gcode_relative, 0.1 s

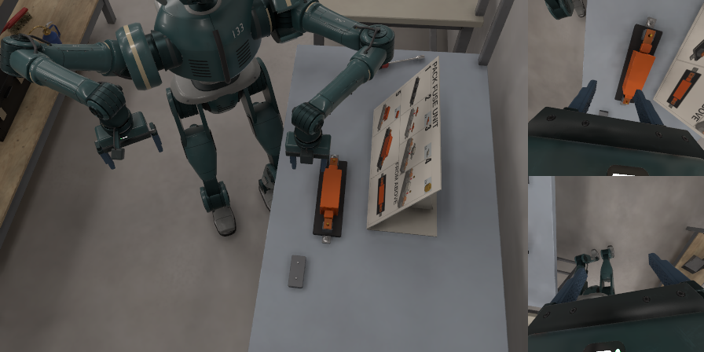R 373 -297 333, 0 0 -100, 0 -100 0, 110. L 476 113 169, 0 0 -100, 49 87 0, 66. Base. Camera 1167 -175 1392, -50 12 -86, 36 93 -8

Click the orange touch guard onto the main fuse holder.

M2
